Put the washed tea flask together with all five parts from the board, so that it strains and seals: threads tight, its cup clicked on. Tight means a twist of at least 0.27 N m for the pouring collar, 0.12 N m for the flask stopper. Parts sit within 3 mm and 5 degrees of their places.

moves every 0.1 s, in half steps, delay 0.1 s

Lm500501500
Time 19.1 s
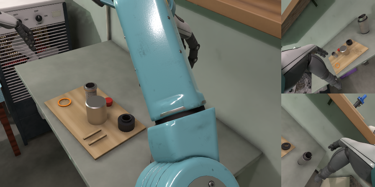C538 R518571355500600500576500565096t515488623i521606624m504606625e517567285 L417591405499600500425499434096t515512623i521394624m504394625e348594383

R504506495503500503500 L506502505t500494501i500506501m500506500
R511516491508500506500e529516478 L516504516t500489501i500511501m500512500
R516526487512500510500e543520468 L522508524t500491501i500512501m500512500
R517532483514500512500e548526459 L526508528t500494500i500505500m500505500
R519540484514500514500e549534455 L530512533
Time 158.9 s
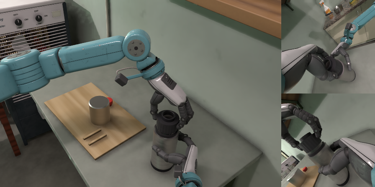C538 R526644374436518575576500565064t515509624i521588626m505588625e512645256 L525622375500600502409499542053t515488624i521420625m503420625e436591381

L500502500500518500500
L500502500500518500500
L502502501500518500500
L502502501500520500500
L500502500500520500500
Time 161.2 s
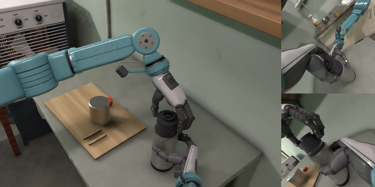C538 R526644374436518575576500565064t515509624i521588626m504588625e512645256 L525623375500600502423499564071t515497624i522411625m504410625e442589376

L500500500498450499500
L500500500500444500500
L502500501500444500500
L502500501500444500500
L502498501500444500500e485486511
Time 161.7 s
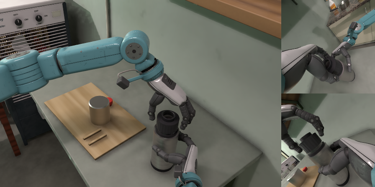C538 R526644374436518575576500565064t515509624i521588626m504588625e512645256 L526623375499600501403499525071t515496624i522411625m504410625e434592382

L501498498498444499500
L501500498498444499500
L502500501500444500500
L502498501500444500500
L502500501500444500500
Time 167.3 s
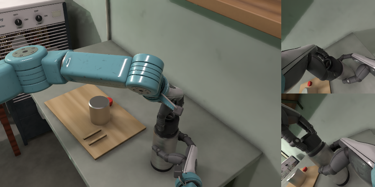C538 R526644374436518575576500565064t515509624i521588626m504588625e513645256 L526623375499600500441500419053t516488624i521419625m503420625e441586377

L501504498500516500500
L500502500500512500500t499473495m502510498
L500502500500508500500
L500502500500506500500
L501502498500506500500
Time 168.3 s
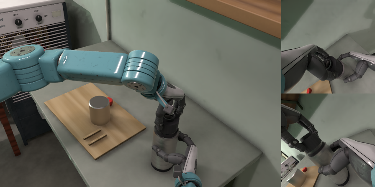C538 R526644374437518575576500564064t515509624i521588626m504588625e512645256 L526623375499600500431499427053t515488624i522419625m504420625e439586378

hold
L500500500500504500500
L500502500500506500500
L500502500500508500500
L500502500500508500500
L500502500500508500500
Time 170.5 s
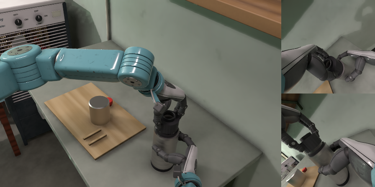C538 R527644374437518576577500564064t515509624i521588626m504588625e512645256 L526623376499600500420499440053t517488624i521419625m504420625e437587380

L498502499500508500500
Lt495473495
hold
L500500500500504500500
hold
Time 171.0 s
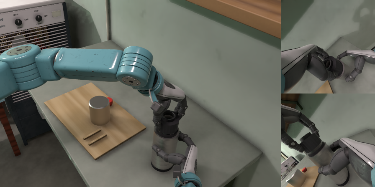C538 R527644374437518576577500564064t515508624i521588626m504588625e512645256 L526623375499600501418500442053t517488624i521419625m504420625e436588381

hold
Lt496479497i500514498m501507499
Lt498493500i500505500m500503500
Lt500501500i500499500m500499500
Lt500501500i500499500m500499500
Lt499502500i500498500m500498500
Lt499502500i500498500m500498500
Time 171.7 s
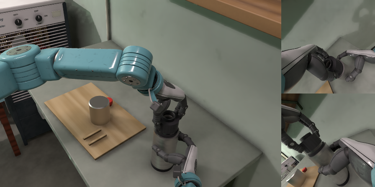C538 R526644374437518576577500564064t515509624i521588626m504588625e512645256 L526622375499600501418500443057t517490624i521417625m504418625e436588381

Lt499506500i500495500m500494500
Lt499507500i500493500m501492500
L500500500t499505500i500495500m501494500
Rt501537492i500476498 Lt499502500
hold
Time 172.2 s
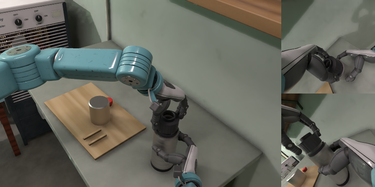C538 R526644374436518575576500565064t515509624i521588626m504588625e512645256 L526623375499600501417500444071t516497625i521410625m504410625e436588381

hold
L498480499
L498456499497500500500
L497444500
L497446503
L496462507500502500500
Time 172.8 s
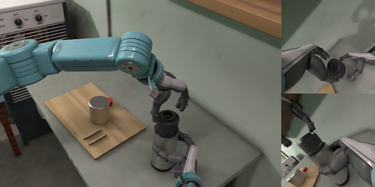C538 R526644374436518575576500565064t515509624i521588626m504588625e513645256 L526614375499600499417499444071t516497625i521410625m505410625e436584381

L493478512t500498500i500503500m500503500
L483494523500502500500t500492500i500508500m500508500
L476500532500504500500t500498500i500501500m500501500e466498521
L465504544500508500500t500489500i500506500m500503500
L458504556500510500500t499498500m500504500
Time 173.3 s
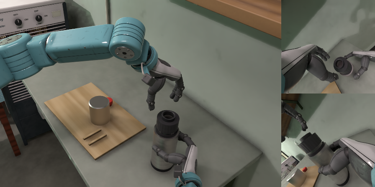C538 R526644374436518575576500565064t515509624i521588626m504588625e512645256 L521610381499600500416499446062t516492625i521415626m505414626e433582383

L448508568500510500500t499496500
L441510579500510500500t500498500i500503500m500505500
L438510586500512500500t500491499i500505499m500502499
L437512591500514500500t500499500i500502500m500502500
L437512591500514500500t500496500i500504500m500503500
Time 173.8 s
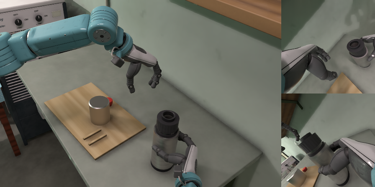C538 R526644374436518575576500565064t515509624i521588626m504588625e512645256 L508612399499600500411499454051t515486625i521420625m505420625e417585391

L437514588499512502500t500503500i500499500m499500500e446506515
L442514582499512502500i500499500e453502510
L447518576500512500500t500502500m500499500
L447526573500512500500
L445536574500512500500
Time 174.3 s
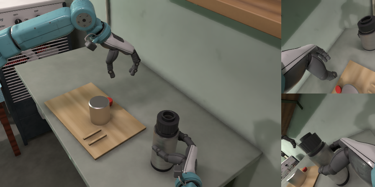C538 R526644374436518575576500565064t515509624i521588626m504588625e513645256 L492616421499600499406499465049t515486624i521421625m504421625e403588395

L449544572500512500500
L453550568500512500500
L461554559500510500500
L468558547502508501500
L482558527
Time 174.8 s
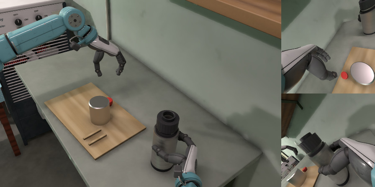C538 R526644374436518575576500565064t515509624i521588626m504588625e512645256 L478629441499600499403499476050t515486624i521421625m504421625e399593395

L491556511
L496556502
L497558497
L500558494
L500556494e493520496
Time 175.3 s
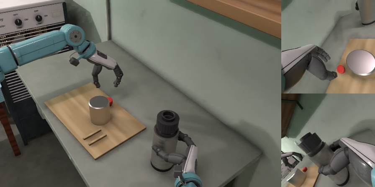C538 R526644374436518575576500565064t515509624i521588626m504588625e512645256 L476644443499600499403499477050t515486624i521421625m504421625e398600395

L501554493e494516498
L501546493
L500528494
hold
hold
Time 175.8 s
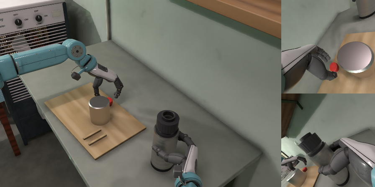C538 R526644374436518575576500565064t515509624i521588626m504588625e513645256 L476655441499600500403499477050t515486624i521421625m504421625e397604394

L499500502
hold
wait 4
L503504500t500497500i500502500m500502500
L503508500t500496500m500501500
L503512500t501488498i500507499m500504499
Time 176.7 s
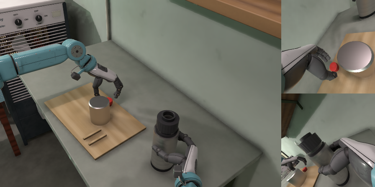C538 R526644374436518575576500565064t515509624i521588626m504588625e513645256 L476655441499600500403499477049t515485624i521421625m504421625e397605394

L503512500501500498500t500497500i500501500m500501500
L504514498t500490498i500506499m500504499
L503514500t499505501i500498501m500500501
Rt502537493 L503514500
L501514498
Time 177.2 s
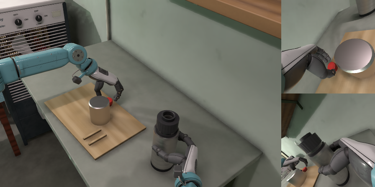C538 R526644374436518575576500565064t515509624i521588626m504588625e513645256 L477659441499600500403499477035t515476623i521427625m504425625e398606393

L500514500
L500510500
hold
L500502500500502500500
L500500500
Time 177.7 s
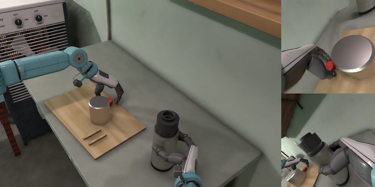C538 R526644374436518575576500565064t515509624i521588626m504588625e513645256 L478662441499600500403499477043t515482625i521424626m504423626e399608393

hold
Lt501499500i500501500m500501500
L499498502
L497498503t500496500i500504500m500503500
Lt500495500i500506500m500506500
Lt500495500i500506500
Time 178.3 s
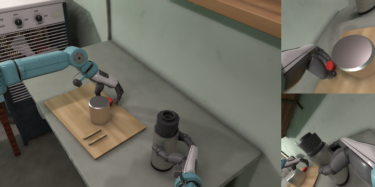C538 R526644374436518575576500565064t515508624i521588626m504588625e513645256 L477662441499600500402499478041t515481625i521425626m504425626e399608393

Lt500495500i500506500m500506500
Lt500495500i500506500m500506500
Lt500500499i500502500m500506500
Rt503538492 Lt500499499i500503499m500501499
Lt501491498i500506498m500502498
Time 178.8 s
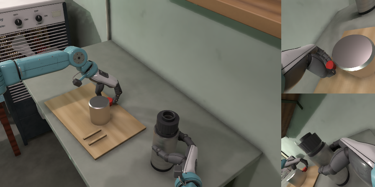C538 R526644374436518575576500565064t515508624i521588626m504588625e513645256 L477661441499600500402499478029t515477625i521432626m504433626e399607393

Lt501483496i500510497m500503498
Lt502478495i499512497m500505498
Lt501480495
Li499513496m500506498
hold
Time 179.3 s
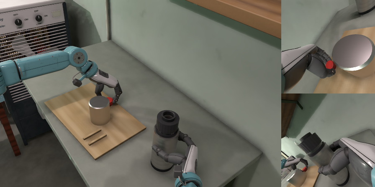C538 R526644374436518575576500565064t515509624i521588626m504588625e513645256 L477662441499600500402499478027t515475624i521433626m504433625e399607393

hold
L499484502
L499466502
R500500500 L499456502
L499456502
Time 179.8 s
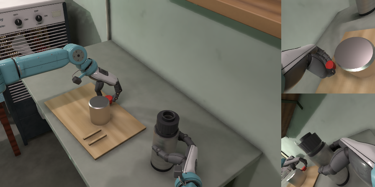C538 R526644374436518575576500565064t515509624i521588626m504588625e513645256 L477658442500600500402500478027t515475624i521433625m504433625e398606393

L499454504
L499452504
L499448502
L500448500
L500450500
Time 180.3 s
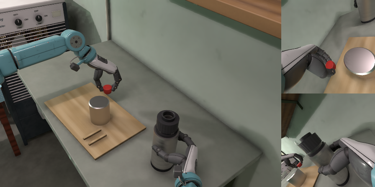C538 R526644374436518575576500565064t515509624i521588626m504588625e513645256 L477646442499600500402499478027t515475624i521433625m504433625e398601395

L501454498500498500500
L505454497500494500500
L509454492500492500500e496472502
L517456477500486500500e495476503
L522456464500478500500e490482502
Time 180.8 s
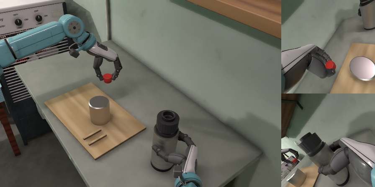C538 R526644374436518575576500565064t515509624i521588626m504588625e513645256 L478634442500600500403500475027t515475624i521433625m504433625e398595395

L530458452500472500500
L535460446498470499500
L539462441498466499500
L543464440500464500500
L545468441500464500500
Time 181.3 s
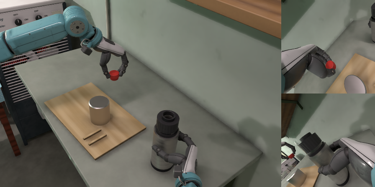C538 R526644374436518575576500565064t515509624i521588626m504588625e513645256 L486622429500600500413500451027t515475624i521433625m504433625e398591396

L542472444500466500500
L538476448497468500500
L536476452498470499500
L536480452500470500500e550478487
L534482453500470500500e553476484
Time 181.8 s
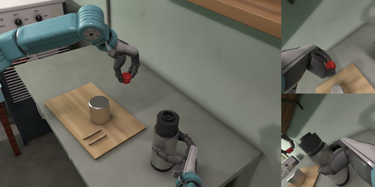C538 R526644374436518575576500565064t515508624i521588626m504588625e513645256 L497614414500600499432500427027t515475624i521433625m504433625e409587394

L534484453500470500500
L534484453500470500500
L533484455500470500500t503481495
L533484455500470500500
L532488456499472502500
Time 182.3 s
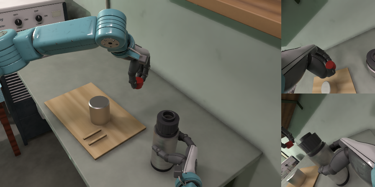C538 R526644374436518575576500565064t515509624i521588626m504588625e513645256 L506610402500600499455500411027t515475624i521433625m504433625e423582388

L532490456499474502500
L530492458502476501500
L529494459502476501500e549484460
L528496461500478500500e543478461
L529496462500480500500e540478458
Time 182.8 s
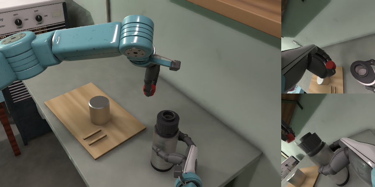C538 R526644374436518575576500565064t515509624i521588626m504588625e513645256 L514607391500600499478499403027t516475624i521433625m504433625e438578379

L530502465500482500500e539484457
L528506466501482498500
L527508468501484498500
L526508467500486500500
L523508470500488500500e529494459
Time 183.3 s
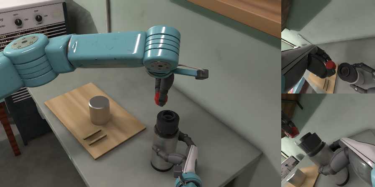C538 R526644374436518575576500565064t515509624i521588626m504588625e512645256 L522608382500600500495500400027t516475624i521433625m504433625e449575367

L519508474500490500500e522488464
L513504485e515492476
Le505496491
hold
hold
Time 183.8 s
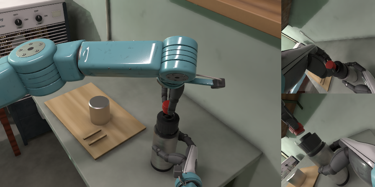C538 R526644374436518575576500565064t515508624i521588626m504588625e513645256 L526609376500600499502499400027t516475624i521433625m504433625e454573359

hold
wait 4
L500502500t501481495m500505499
L500504500
L502506501500500497500e496494505
L502506501e497490503
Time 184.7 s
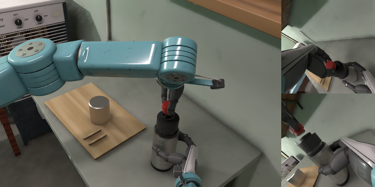C538 R526644374436518575576500565064t515509624i521588626m505588625e513645256 L526610376500600499502499400027t515475624i521433625m504433625e454574360

L500504500
L500504500
L502506501500500497500
L503504500
hold
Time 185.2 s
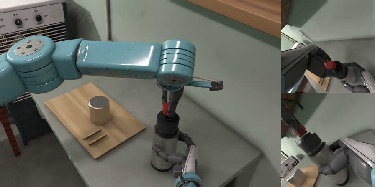C538 R526644374436518575576500565064t515508624i521588626m505588625e512645256 L526611376502600499502499400027t515475624i521433625m504433625e453573361

hold
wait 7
L500502500
L500502500500500503500
L500504500
L500504500
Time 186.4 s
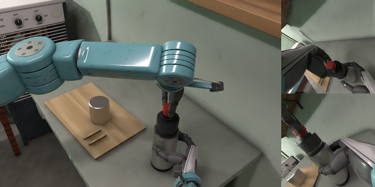C538 R526644374436518575576500565064t515509624i521588626m505588625e512645256 L527612376501600499502499400027t515475624i521433625m504433625e453573360

hold
L500504500
L500504500
L500504500
L500504500
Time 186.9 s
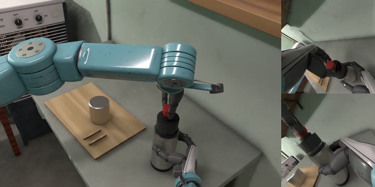C538 R526644374436518575576500565064t515509624i521588626m505588625e512645256 L527613376501600499502499400027t515475624i521433625m504433625e453574360

L500504500
L499504502
L499504502
L500504500
L500504500
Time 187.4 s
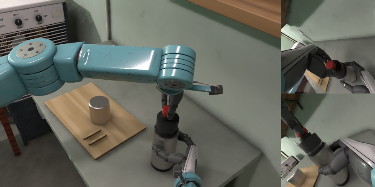C538 R526644374436518575576500565064t515509624i521588626m505588625e512645256 L526614376501600499502499400027t515475624i521433625m504433625e453574361

L500504500
hold
L500500500
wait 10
L500500500500502500500
L500502500500510500500
L500502500500522500500
L499502502500528500500
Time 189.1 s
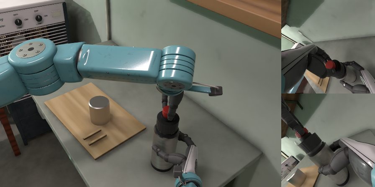C538 R526644374436518575576500565064t515509624i521588626m505588625e512645256 L527614376501600500499500400027t515475624i521433625m504433625e453574362

L502504501500528500500
L502504501500528500500
L500502500500528500500
L499502502498528499500
L500502500498528499500
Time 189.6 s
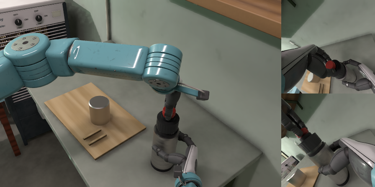C538 R526645374436518575576500565064t515509624i521588626m505588625e512645256 L527614376501600500473500404027t515475624i521433625m504433625e447575369

L500502500499528502500
L500502500499528502500
L500502500500528500500
L500504500500528500500
L500504500500528500500
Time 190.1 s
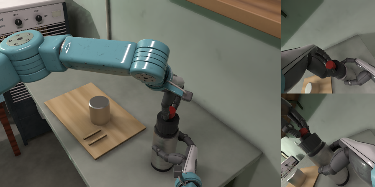C538 R526644374436518575576500565064t515509624i521588626m504588625e512645256 L527614376501600499449499414027t515475624i521433625m504433625e442576374

L500502500500526500500
L500502500500528500500
L500502500498528499500
L500502500498528499500
L500502500500528500500
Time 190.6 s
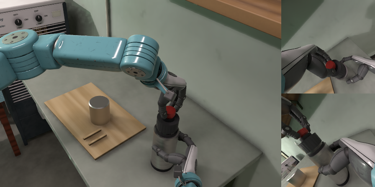C538 R526645374436518575576500565064t515509624i521588626m505588625e512645256 L526614375501600499429500429027t515475624i521433625m504433625e438578379

L500502500500528500500
L500502500499528502500
L500502500499528502500
L503502500500528500500
L500502500500526500500
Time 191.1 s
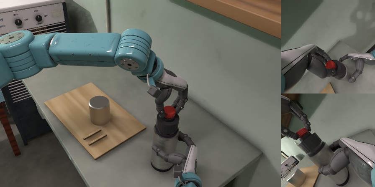C538 R526645374436518575576500565064t515508624i521588626m505588625e512645256 L526614375500600498413499450027t515475624i521433625m504433625e434580382

L500504500500526500500
L500502500500528500500
L500502500500528500500
L500502500498528499500
L500502500498528499500
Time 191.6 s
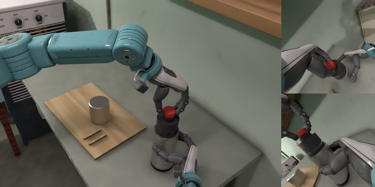C538 R526644374436518575576500565064t515509624i521588626m504588625e512645256 L526614375500600499404500473027t515475624i521433625m504433625e432582383

L500502500500528500500
L501502498500528500500
L501502498500528500500
L500504500499528502500
L500502500499528502500
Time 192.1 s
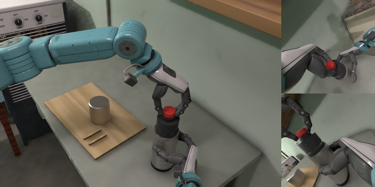C538 R527644374436518575576500565064t515509624i521588626m504588625e512645256 L526614375500600499400500499027t515475624i521433625m504433625e432584384

L501502498500528500500
L501502498500528500500
L500502500500528500500
L500504500500528500500
L501502498500526500500
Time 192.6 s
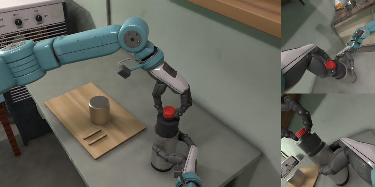C538 R527644374436518575576500565064t515509624i521588626m504588625e512645256 L526614375500600499403500525027t515475624i521433625m504433625e434586382

L501502498502526501500
L501502498500528500500t500481495m501505498
L500502500500528500500
L500504500499528502500
L501502498500528500500
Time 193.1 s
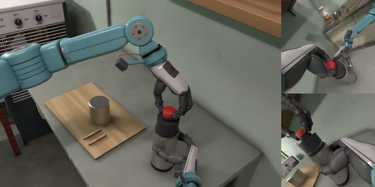C538 R527644374436518575576500565064t515509624i521588626m504588625e512645256 L526614375499600499412500548027t515475624i521433625m504433625e439586379

L501502498500526500500
L500502500502516501500
hold
hold
L501502498500500500500t501486497i499510498m500504499
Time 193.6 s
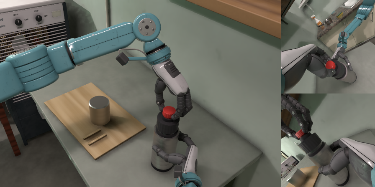C538 R527644374436518575576500565064t515509624i521588626m504588625e512645256 L525614375499600499422500563027t515475624i521434625m505433625e444584374

Lt500495499i500503499m500501499
Lt500501500i500499500m500499500
Lt500501500m500498500
Lt500501500i500498500m500498500
Lt500502500i500497500m500497500
Rt503538492i498476497 Lt500505500i500493500m500494500
Lt501507500i500492500m500493500
Lt501505500m500494500
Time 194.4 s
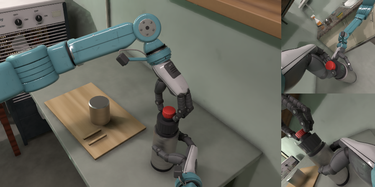C538 R526644374436518575576500565064t515509624i521588626m504588625e512645256 L526615375499600499422500563038t514481624i521428625m504428625e444584374

Lt501502500
L500500500500498500500t500499500
L500500500501490498500
L500500500503480500500
L499500502503464500500
